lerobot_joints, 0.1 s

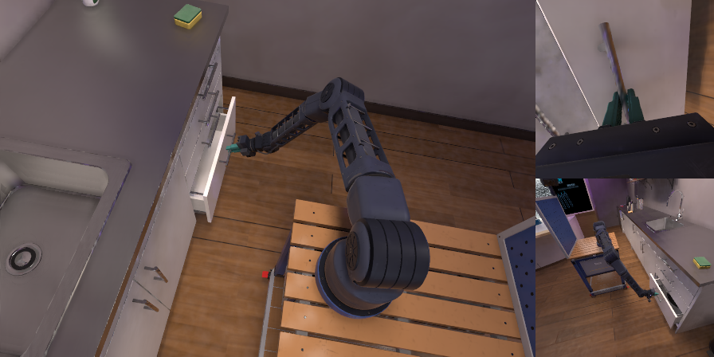R joints 84 97 24 72 80 36 -74, 611 -730 200, 86 0 -50, -50 0 -86, 12. Camera 402 158 1469, 0 -51 -86, -98 -15 9
{"j1.pos": 83.8, "j2.pos": 97.4, "j3.pos": 24.3, "j4.pos": 71.5, "j5.pos": 79.9, "j6.pos": 36.2, "j7.pos": -74.3, "grip.pos": 11}

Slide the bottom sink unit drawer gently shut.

{"j1.pos": 82.7, "j2.pos": 97.8, "j3.pos": 24.8, "j4.pos": 70.3, "j5.pos": 80.0, "j6.pos": 36.0, "j7.pos": -73.4, "grip.pos": 0}
